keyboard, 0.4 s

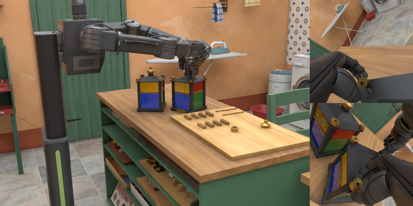R 186 380 1833, 0 100 0, -31 0 95, 21, tips 13 21 105, 20 56 105, 5 54 105, -8 34 55, -18 33 50. L 173 381 2008, 0 100 0, -21 0 -98, 21, tips 12 -21 105, 20 -53 105, 5 -55 105, -8 -34 56, -18 -33 50. Base. Camera 572, -1 26 96, 100 3 0

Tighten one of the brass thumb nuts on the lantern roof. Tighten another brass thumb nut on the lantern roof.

R> a2 s2 e39 x20 thumb 1 11 -3 index -1 -4 -1 middle 0 -3 -1 ring 0 0 -3 little 0 0 -2 L> a1 r1 s2 e39 x19 thumb 0 -5 -1 index 0 3 -1 middle 0 3 -2 ring 0 0 -3 little 0 0 -3
